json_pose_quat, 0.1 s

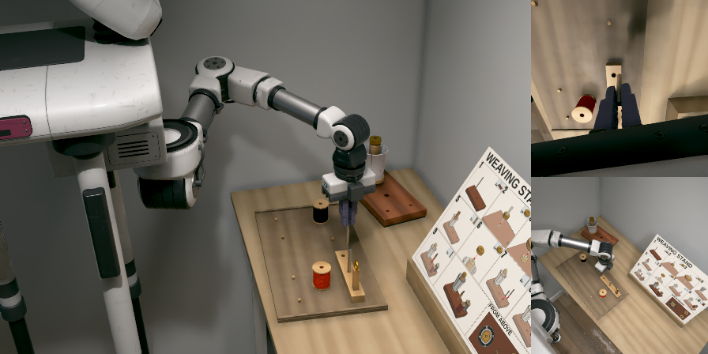R 632 62 963, 0 0 -100, 99 13 0, 7. Base. Camera 207 -1185 1857, 16 85 -51, 98 -21 -4
{"arm": {"position": [0.632, 0.062, 0.963], "rotation": [0.001, -0.658, -0.753, -0.002], "gripper": 0.007}, "base": [0.000, 0.000, 0.000]}

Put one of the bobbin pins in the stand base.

{"arm": {"position": [0.670, 0.088, 0.971], "gripper": 0.004}}
